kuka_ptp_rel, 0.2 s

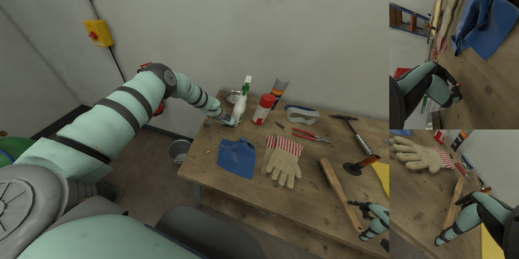R joints -30 102 -2 129 45 -36 78, 332 -411 208, 0 0 -100, 100 0 0, 60, tips 13 -11 103, 13 88 104, 5 36 62. L joints 100 23 -138 63 -131 -20 -134, 609 49 178, 42 3 -91, -6 100 0, 0, tips 15 -29 90, 16 -46 92, 5 -37 56. Torso joints 326. Base. Head 22 46. Camera 93 28 707, 61 26 -75, 37 -93 -2

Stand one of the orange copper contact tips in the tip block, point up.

R: PTP_REL {A1 -0.05, A2 0.01, A3 0.04, A4 0.01, A5 -0.01, A6 0.00, A7 0.02}
R: GRIP(59.9)
L: PTP_REL {A1 1.32, A2 0.52, A3 -0.21, A4 1.30, A5 0.03, A6 0.11, A7 0.40}
L: GRIP(0.2)
